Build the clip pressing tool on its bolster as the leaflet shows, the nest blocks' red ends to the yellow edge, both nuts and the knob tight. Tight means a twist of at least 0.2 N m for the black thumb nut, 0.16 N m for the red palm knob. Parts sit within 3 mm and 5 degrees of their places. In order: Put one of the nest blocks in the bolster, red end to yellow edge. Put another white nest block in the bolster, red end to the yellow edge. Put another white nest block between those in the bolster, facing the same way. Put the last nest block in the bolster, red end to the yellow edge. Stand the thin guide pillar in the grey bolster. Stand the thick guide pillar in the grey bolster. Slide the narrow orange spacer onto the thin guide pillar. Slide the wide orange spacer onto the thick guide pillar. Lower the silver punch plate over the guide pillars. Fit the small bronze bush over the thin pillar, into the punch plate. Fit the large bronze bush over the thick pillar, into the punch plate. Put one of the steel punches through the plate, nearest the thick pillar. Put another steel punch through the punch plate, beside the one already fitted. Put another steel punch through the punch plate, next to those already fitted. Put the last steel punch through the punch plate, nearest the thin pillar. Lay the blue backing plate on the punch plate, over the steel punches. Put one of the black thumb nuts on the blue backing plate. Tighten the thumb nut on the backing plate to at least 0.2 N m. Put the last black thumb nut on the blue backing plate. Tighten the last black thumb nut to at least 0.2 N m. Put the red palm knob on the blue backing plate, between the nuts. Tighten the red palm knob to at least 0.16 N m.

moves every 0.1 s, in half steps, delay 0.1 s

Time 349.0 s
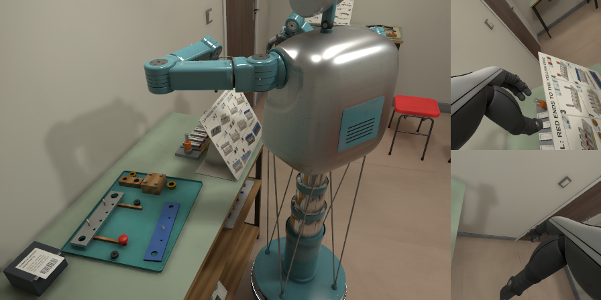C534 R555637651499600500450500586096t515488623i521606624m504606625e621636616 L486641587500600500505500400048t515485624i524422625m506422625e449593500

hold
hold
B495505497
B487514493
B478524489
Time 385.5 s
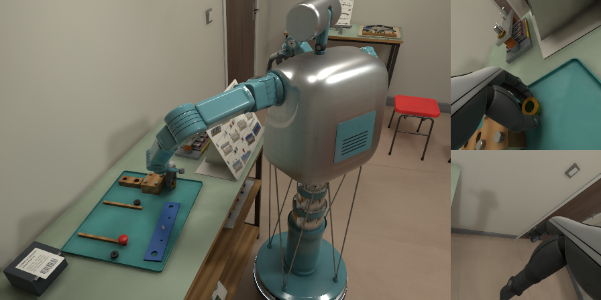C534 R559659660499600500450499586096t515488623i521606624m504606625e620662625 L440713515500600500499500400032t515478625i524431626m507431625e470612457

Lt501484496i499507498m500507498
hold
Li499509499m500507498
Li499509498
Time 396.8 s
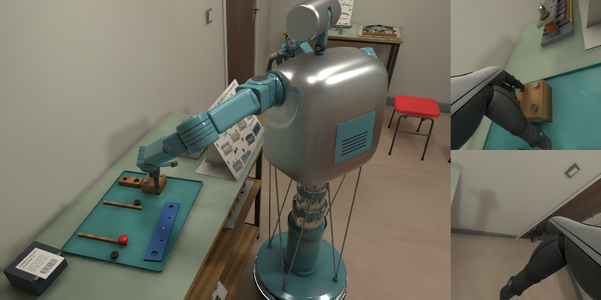C534 R559659660499600500450499586096t515488623i521606624m504606625e620663626 L426703508498600505533505406071t515512623i516395624m506457576e479614449

hold
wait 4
L498502501t500496501i499505501
L498504501t500488502i499512502
Lt500485501i499516498
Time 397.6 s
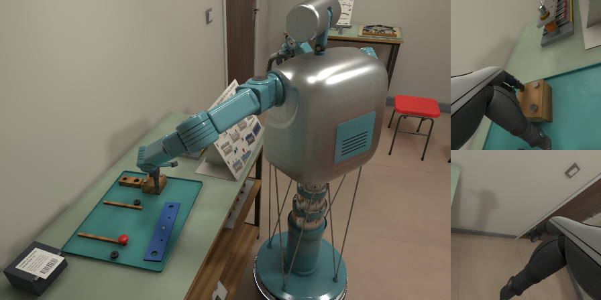C534 R559659660499600500450499586096t515488623i521606624m504606625e620663626 L426703508498600505533505406068t515510623i515398625m506457574e479614449

L501504502t500486496i500513494
L501504502t500490491i500511487
L500506500t501489484i501511485
L498514501t501490486i501510489
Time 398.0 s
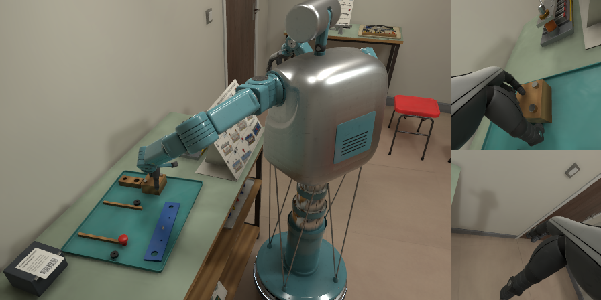C534 R559659660499600500450499586096t515488623i521606624m504606625e620663626 L426704509498600505533505406039t515492618i515418615m506457574e478614449

L498520504t501488491i502510495
L497522502t501489496i501509499
L497520500i501505500
Lt500498499i500504500
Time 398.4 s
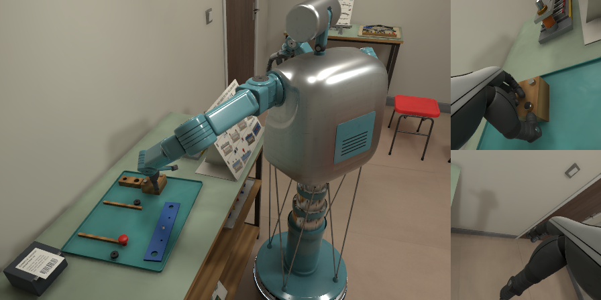C534 R559659660499600500450500586096t515488623i521606624m504606625e620663626 L426708509498600505533505406019t517478607i517431608m506457574e477617450

L500504500t500501500i500502500
Lt500501501
Lt500497501
Lt500499500i500502499
Lt500496499i501506498m500500498
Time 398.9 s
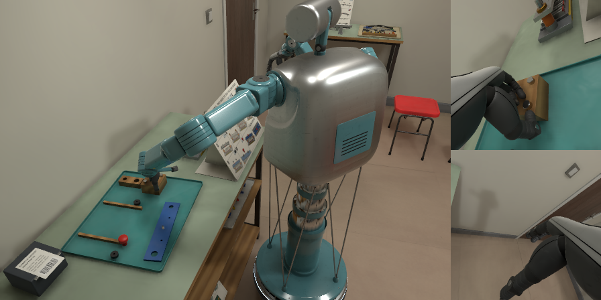C534 R559659660499600500450499586096t515488623i521606624m504606625e620663626 L426709509498600505534505406015t517475606i517433608m506457574e477618451

Lt501494498i502509497m500500497
Li501507498m500500497
Lt501495499i501505499m500500497
Lt500496500i500503500m500500497
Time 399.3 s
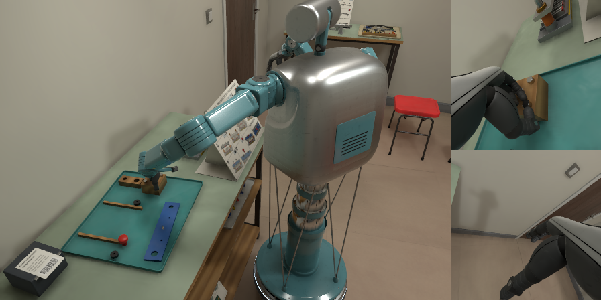C534 R559660660499600500450500586096t515488623i521606624m504606625e620663626 L426709509498600505533505406005t518469604i519441605m506457570e477618451

Lm500500497
Lt500499501i500501501m500500497
Lm500500497
L498500501i500503500
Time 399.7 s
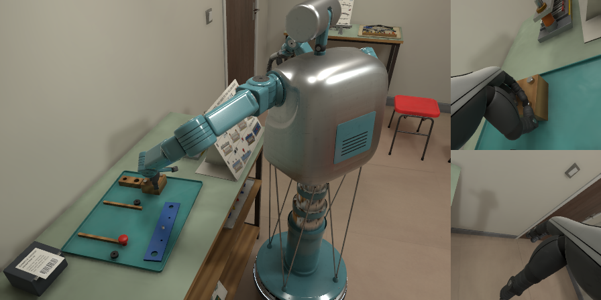C534 R559659660499600500450499586096t515488623i521606624m504606625e620663626 L426709509498600505533505406004t517468605i519441606m506457567e477618451

Lt500499500i500503499m500499498
Lt500498499i500503498m500499498
L500500500i500502499
Li500503499m500499498
hold
Li501504498
hold
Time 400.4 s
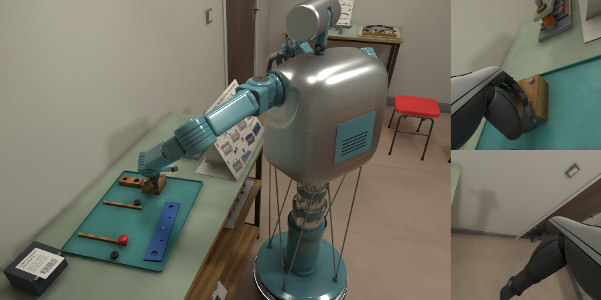C534 R559659660499600500450499586096t515488623i521606624m504606625e620663626 L426709509498600505533505406004t518467606i518442607m506455563e477617450

hold
hold
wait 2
L501498502
L501496502
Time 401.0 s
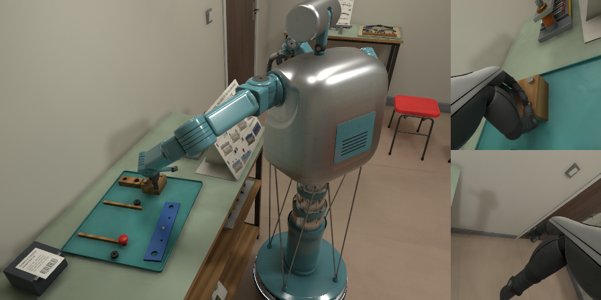C534 R559659660499600500450499586096t515488623i521606624m504606625e620663626 L426709509498600505533505406004t518467606i519442607m506455563e477618450

L500494503
L500490503
L500476503t500497498
L500464500i501505498
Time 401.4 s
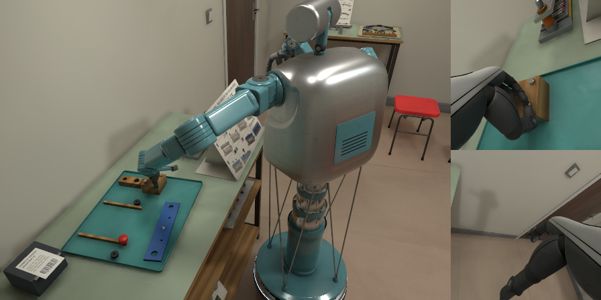C534 R559659660499600500450499586096t515488623i521606624m504606625e620663626 L426708509498600505533505406004t518468606i519442607m506455563e477617450

L500456500
L500454500
L500458500
L499464498
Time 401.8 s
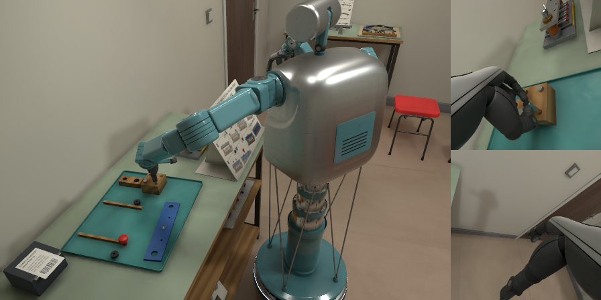C534 R559659660499600500450499586096t515488623i521606624m504606625e620663626 L426699509498600505533505406004t518467606i519441607m506455563e479612449

L499480498
hold
L500500500
hold
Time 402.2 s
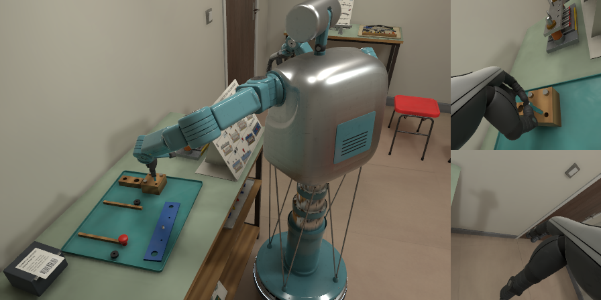C534 R559659660499600500450500586096t515488623i521606624m504606625e620663626 L425694509498600505533505406004t518467606i519441607m506455563e480609448

L502498503
L511492522500506500500
L521486546500516500500
L531478574500526500500
L540472594500532500500
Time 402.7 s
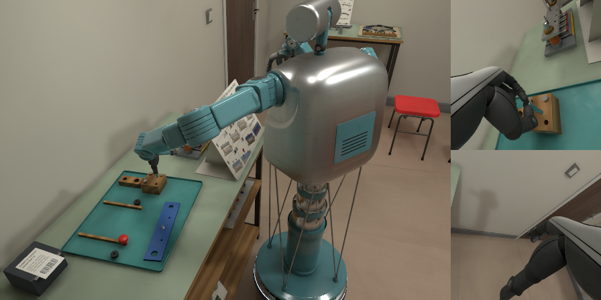C534 R559659660499600500450499586096t515488623i521606624m504606625e620663626 L428692514498600505528505404004t518467606i519441607m506455563e479608449

L545468603498536501500
L547466607498538501500
L548464608500536500500
L549464610500536500500
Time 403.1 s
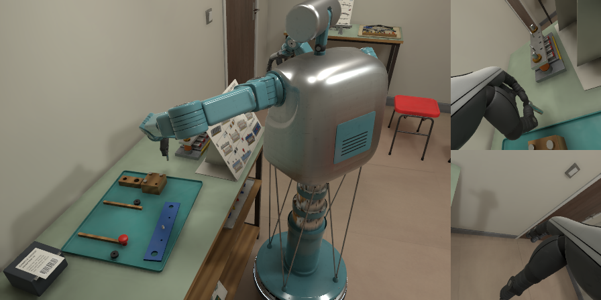C534 R559659660499600500450499586096t515488623i521606624m504606625e620663626 L437686535499600504503504400004t518467606i519441607m506455563e471607456

L550466607500536500500
L550470607502538499500
L547472607502538499500
L546478609500536500500
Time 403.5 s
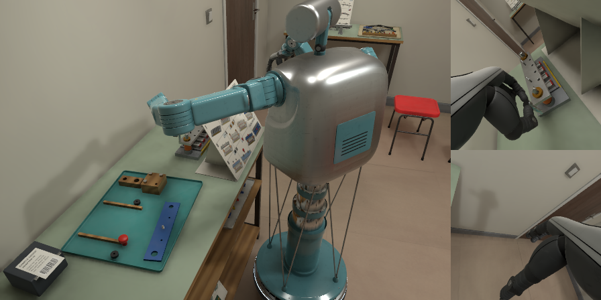C534 R559659660499600500450499586096t515488623i521606624m504606625e620663626 L448679558500600504476504403004t518467606i519441607m506455563e461612469

L546494609500536500500
L548512611500538500500
L548524608500538500500
L549526605500536500500e488532624
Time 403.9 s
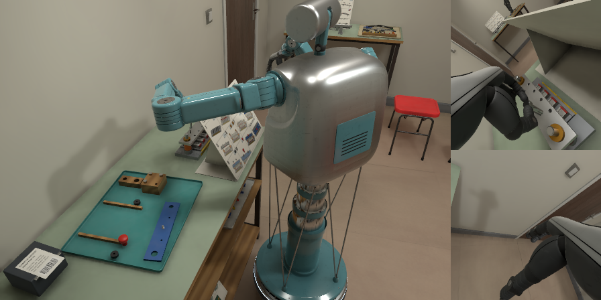C534 R559659660499600500450499586096t515488623i521606624m504606625e620663626 L458677582502600503450504414004t518467606i519441607m506455563e452621491

L546526602502534499500e500526623
L544526599503534500500
L534522579501528502500
L525514556501518502500
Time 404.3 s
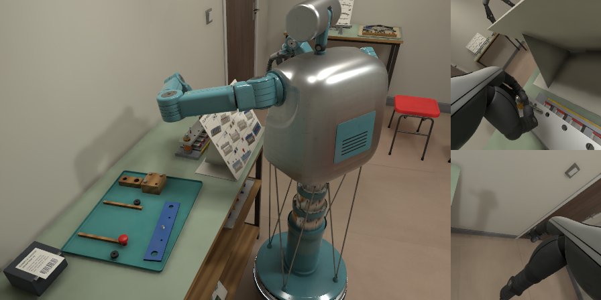C534 R559659660499600500450499586096t515488623i521606624m504606625e620663626 L468683604503600503429504430004t518467606i519441607m506455563e452628518

L513506528501508502500
hold
hold
L500500500
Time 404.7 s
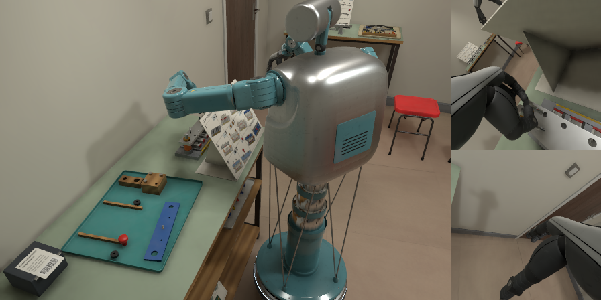C534 R559659660499600500450500586096t515488623i521606624m504606625e620663626 L471685611503600503423504436004t518467606i519441607m506455563e454630527

L498502501
L498510501500500497500
L499520498
L499524498
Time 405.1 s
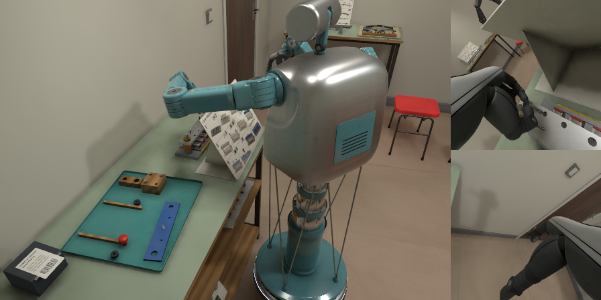C534 R559659660499600500450499586096t515488623i521606624m504606625e620663626 L471686611503600503423504436004t518467606i519441607m506455563e454630527

L500520500
L500510500
hold
hold
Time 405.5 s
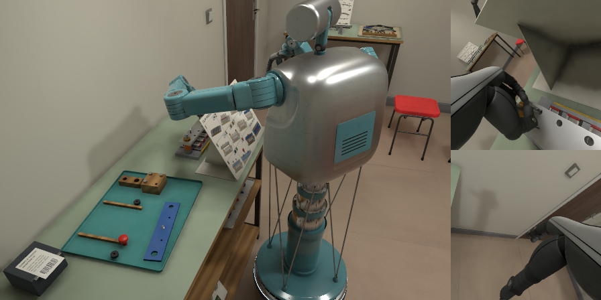C534 R559659660499600500450500586096t515488623i521606624m504606625e620663626 L471690611504600503423505436004t518467606i519441607m506455563e455632527

hold
L500518500i501506496
L500536500
L502542499
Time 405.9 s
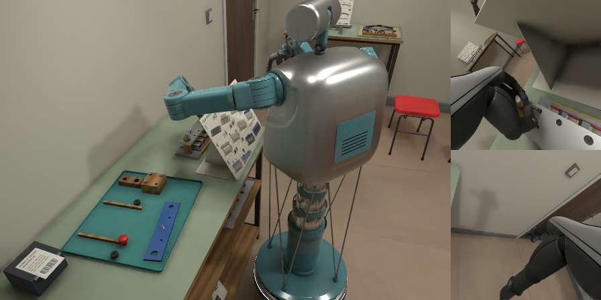C534 R559659660499600500450499586096t515488623i521606624m504606625e620663626 L471691611504600503423505436004t518467606i519441607m506455563e455633527

L500532500
L502518499
hold
L500502500
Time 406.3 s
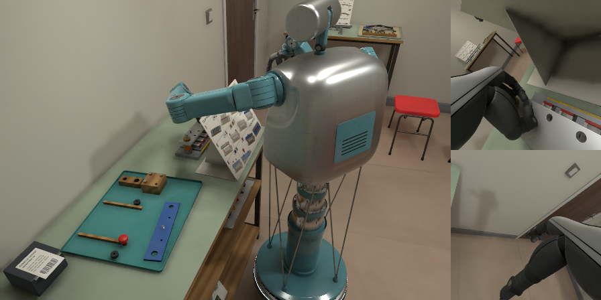C534 R559659660499600500450500586096t515488623i521606624m504606625e620663626 L471698611504600503423505436004t518467606i519441607m506455563e456636528

hold
hold
Lt500499500i500504498
Li500502499
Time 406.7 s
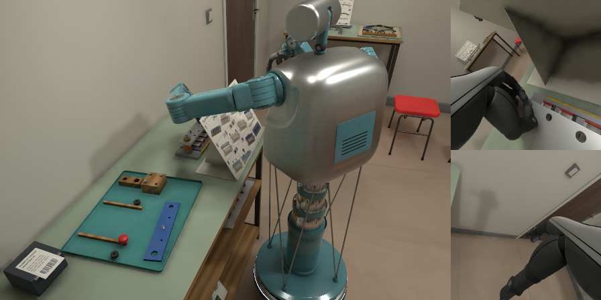C534 R559659660499600500450499586096t515488623i521606624m504606625e620663626 L471698611504600503423505436004t518467606i519441607m506455563e456636528

Lt500501500i500499500
Lt500501500
Lt500502500i500498500
Lt500503500i500498500
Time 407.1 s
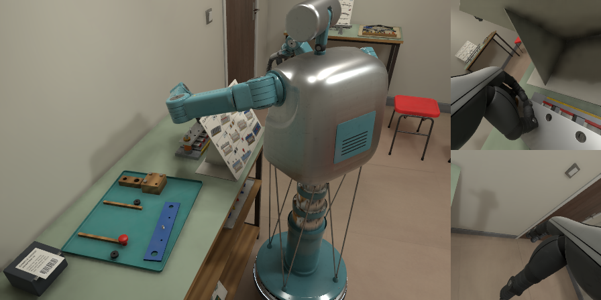C534 R559659660499600500450499586096t515488623i521606624m504606625e620663626 L471698611504600503423505436005t518468606i519440607m506455563e456636528

Lt500505500i500494500m500501502
Li499495500m500501506
Lt500502500m500502507
Lm500501507
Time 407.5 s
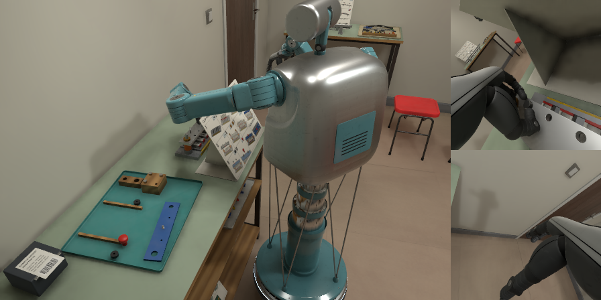C534 R559659660499600500450499586096t515488623i521606624m504606625e620663626 L471698611504600503423505436012t518472606i518435607m506456565e456636528

L502496499m500500505
L499476496500498500500m500499504
L492456486500494500500e485470476
L477450455498478501500
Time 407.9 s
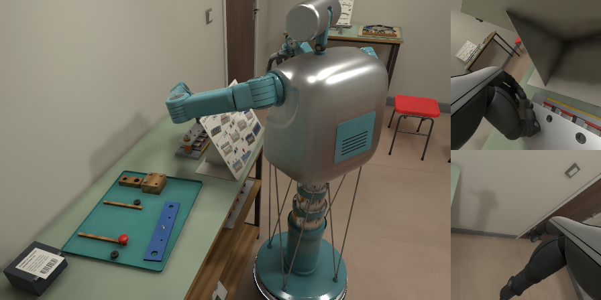C534 R559660660499600500450500586096t515488623i521606624m504606625e620663626 L471696611504600503424505436013t518473606i518434607m506457573e456635527

L464454422498462501500
L456462401499452498500
L454470395499448498500
L454474395500448500500
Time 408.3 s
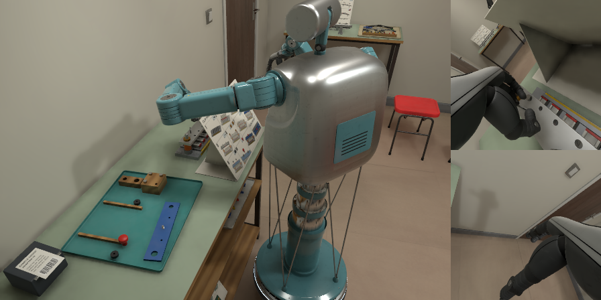C534 R559659660499600500449500586096t515488623i521606624m504606625e620663626 L464687596502600503442504419013t518473606i518434607m506456574e451627507

L454474395500448500500
L451474395499448498500
L447478395499446498500
L445492396498446501500
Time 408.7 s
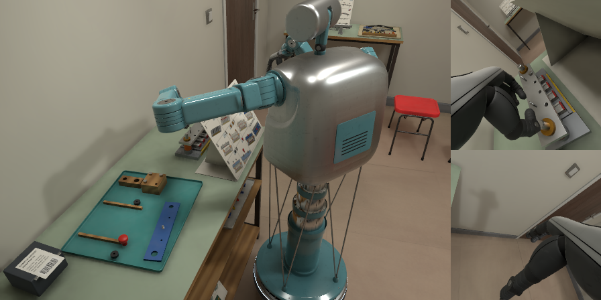C534 R559659660499600500450500586096t515488623i521606624m504606625e620663626 L454681574501600504477504403013t518473606i518434607m506456574e456617480

L448510397498448501500
L451532400500452500500e545472436
L456550404500454500500
L457558405501454502500
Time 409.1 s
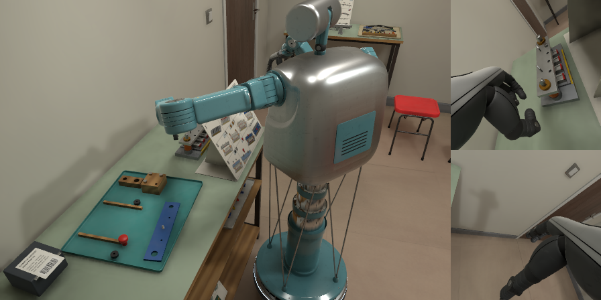C534 R559660660499600500450500586096t515488623i521606624m504606625e620663626 L443683552499600504516504401013t518473606i518434607m506456574e466609462

L458560404501454502500
L461558408500454500500
L464556415500458500500
L471546435501466502500
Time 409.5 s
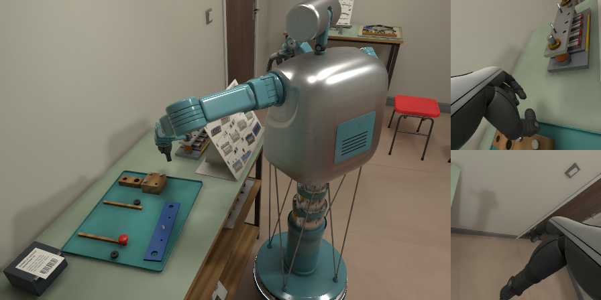C534 R559659660499600500450499586096t515488623i521606624m504606625e620663626 L434695531498600504548505412013t518473606i518434607m506456574e472606456

L479532456501476502500
L488518477500486500500
hold
hold
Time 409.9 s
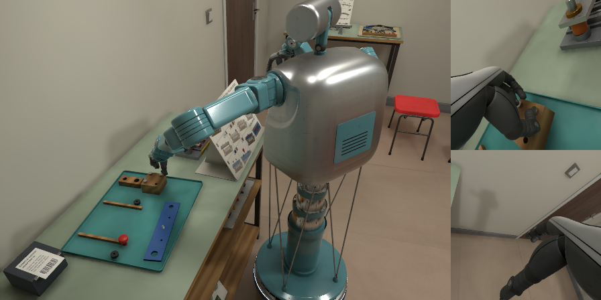C534 R559659660499600500450499586096t515488623i521606624m504606625e620663626 L429703521497600504564505423013t518473606i518434607m506456574e475612452

hold
L500512500i500499500
L499526498
L499528498
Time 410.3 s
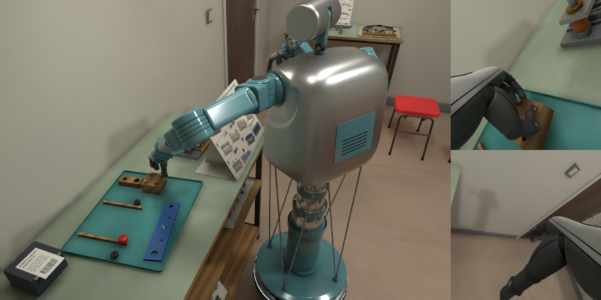C534 R559659660499600500450499586096t515488623i521606624m504606625e620663626 L429705521497600504564505423013t518473606i518433607m506456574e475612452

L502524499
L502514499
hold
hold
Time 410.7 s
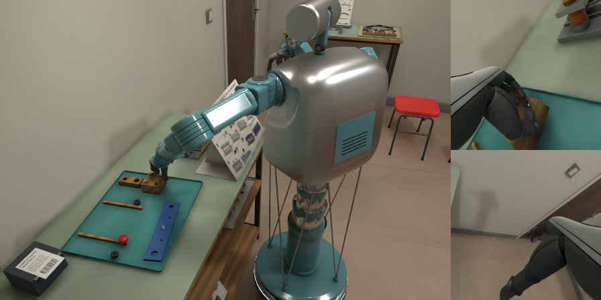C534 R559659660499600500450499586096t515488623i521606624m504606625e620663626 L429709521497600504564505423013t517473606i518433607m506456574e474616452

hold
Lt499501500
L499502498
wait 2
Lt500496500i500505500
hold
Li500505500
Lt501497500i501505500
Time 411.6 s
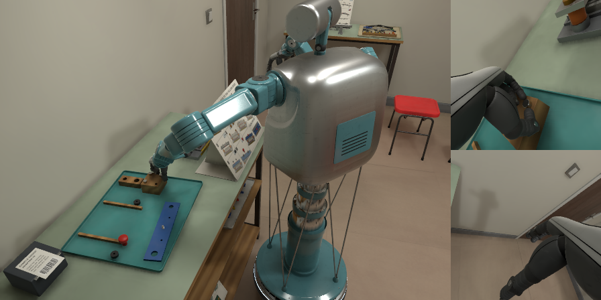C534 R559659660499600500450499586096t515488623i521606624m504606625e620663626 L429709520497600504564505423010t517471606i518436608m506456574e474616452

Lt501498501i501505500
Lt500498501i500505500
Lt500501501i500501500
Lt500499499i500502498m500500499
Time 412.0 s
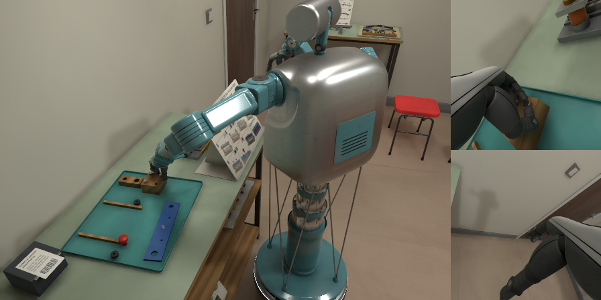C534 R559659660499600500450499586096t515488623i521606624m504606625e620663626 L429709520496600504564505423005t517468606i518441608m506456574e474616452

Lt501497498i501504497m500500497
Lt501495498i501505497
Lm500500497
L500500500t500495498i501507498m500500497
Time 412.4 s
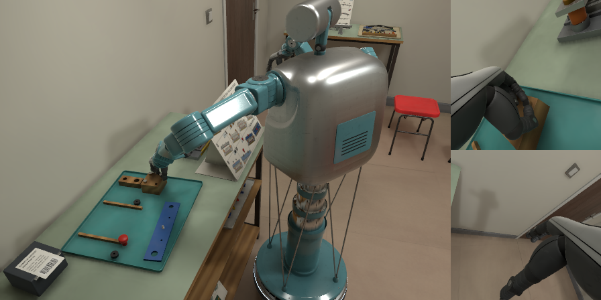C534 R559659660499600500450499586096t515488623i521606624m504606625e620663626 L429709520497600504564505423003t518467606i518441607m506456571e474616452

Lm500500497
Li501507497m500500497
Lm500500497
hold
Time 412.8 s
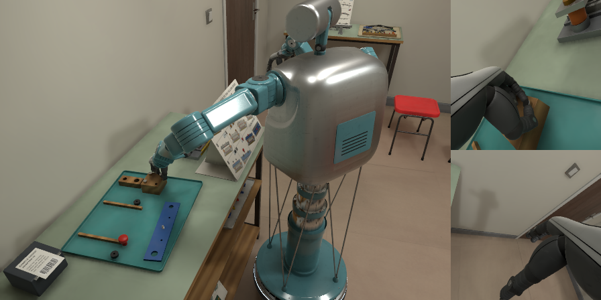C534 R559659660499600500450499586096t515488623i521606624m504606625e620663626 L429709520497600504564505423003t518467606i518442608m506456567e474616452

L499498498m500500497
L499496498
L500494500
L501486502m500499498
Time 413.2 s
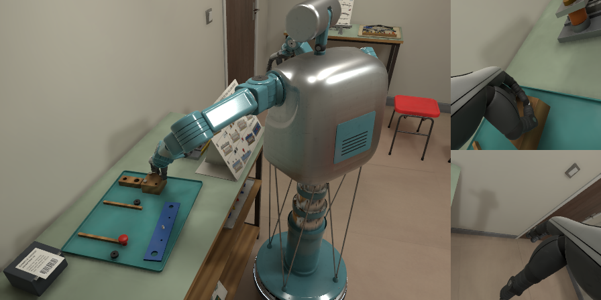C534 R559659660499600500450500586096t515488623i521606624m504606625e620663626 L429708520497600504564505423003t518467606i518442608m506456564e474615452

L501472502
L501460502e507476495
L501454502e510470493
L500454500e511468492
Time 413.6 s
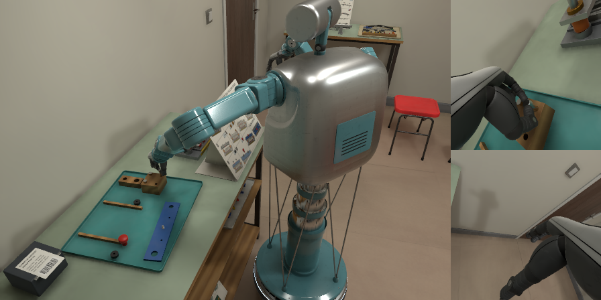C534 R559659660499600500450499586096t515488623i521606624m504606625e620663626 L429702520496600504564505423003t518467606i518442608m506455562e476612451

L500460500
L500472500
L500486500
hold
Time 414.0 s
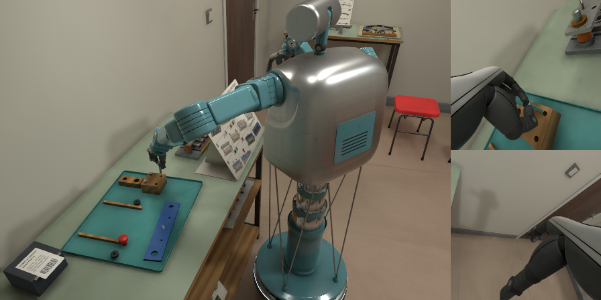C534 R559659660499600500450499586096t515488623i521606624m504606625e620663626 L429694520496600504564505423003t518467606i518442608m506455562e477606450

hold
L510492525500514500500
L523482550500530500500
L536472578497544500500e463474541
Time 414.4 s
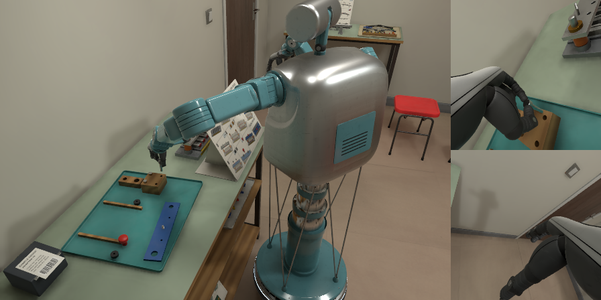C534 R559659660499600500450499586096t515488623i521606624m504606625e620663626 L430693524497600504558505419003t518467606i518442608m506455562e477605451

L543464597497552500500e464492538
L549460610499558498500
L552458610499562498500
L551458609499562498500
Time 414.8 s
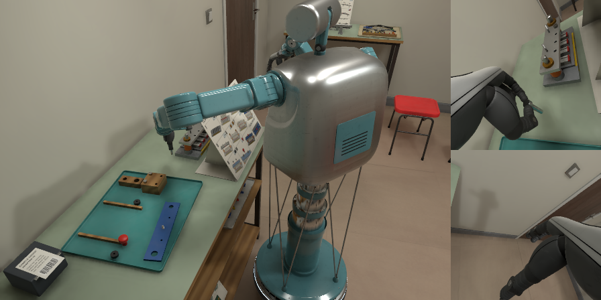C534 R559659660499600500450499586096t515488623i521606624m504606625e620663626 L440685544499600503523503403003t518467606i518442608m506455562e469603459

L550458607499560498500
L549464610500560497500
L549476610502562499500
L550500612502562499500
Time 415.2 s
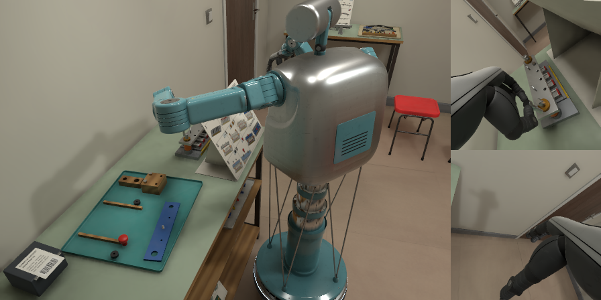C534 R559659660499600500450499586096t515488623i521606624m504606625e620663626 L451677568501600503478503403003t518467606i518442608m506455562e459613473

L550522612502560499500
L549534610502560499500e480556637
L546536602502556499500e495546637
L538528581503546500500
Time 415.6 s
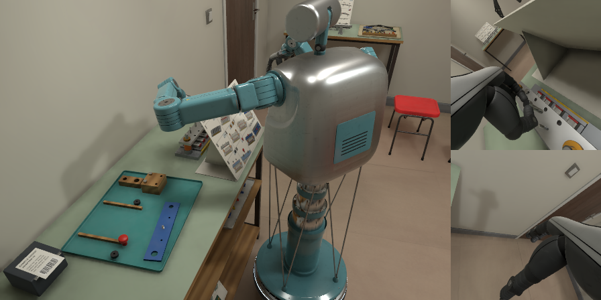C534 R559659660499600500450499586096t515488623i521606624m504606625e620663626 L461682591504600502437504422003t518467606i518442608m506455562e452627499

L528522556503532500500
L514510530503516500500
hold
hold
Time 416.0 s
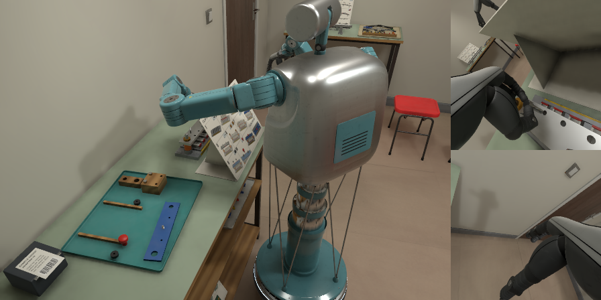C534 R559660660499600500450500586096t515488623i521606624m504606625e620663625 L466686601505600503423505437003t518467606i518442608m506455562e453632517

hold
L502512499500500503500
L505522497
L503524498
